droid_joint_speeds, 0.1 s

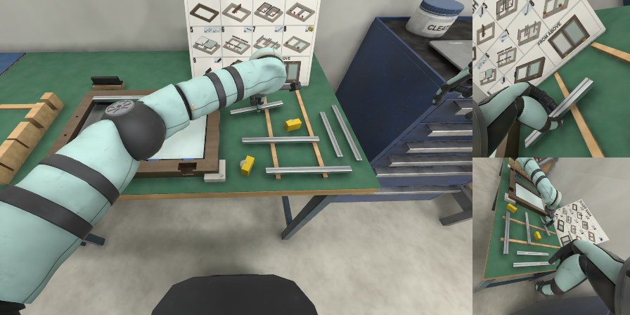R joints 10 94 27 102 144 -94 3, 441 -408 200, 0 0 -100, 71 71 0, 25, tips 13 13 104, 13 65 106, 5 37 62. L joints 96 8 -67 48 72 -89 101, 658 -86 20, -1 -6 -100, -98 -19 2, 15, tips 13 -26 105, 17 -53 105, 4 -53 105. Torso joints 176. Base. Camera 184 -5 430, 56 -2 -83, -3 -100 0

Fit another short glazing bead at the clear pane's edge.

[0.00, 0.00, 0.00, 0.00, 0.00, 0.00, 0.00, 0.68, 0.000, 0.000, 0.000, 0.000, 0.000, 0.000, 0.000, 0.000, 0.000, 0.00, 0.00, 0.00, 0.00, 0.00, 0.00, 0.00, 0.83, 0.000, 0.000, 0.000, 0.000, 0.000, 0.000, 0.000, 0.000, 0.000, 0.000, 0.000, 0.000, 0.00]
